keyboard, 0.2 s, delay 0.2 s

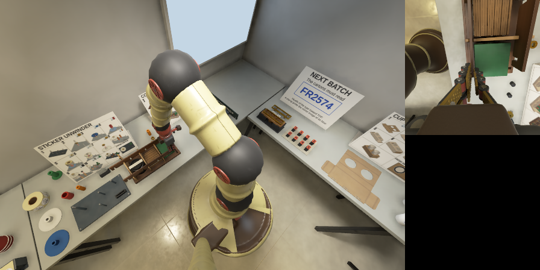R -197 858 415, -1 100 0, -62 -1 79, 5. Camera 977, 0 86 51, 100 0 0

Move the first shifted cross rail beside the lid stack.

> f1 z15
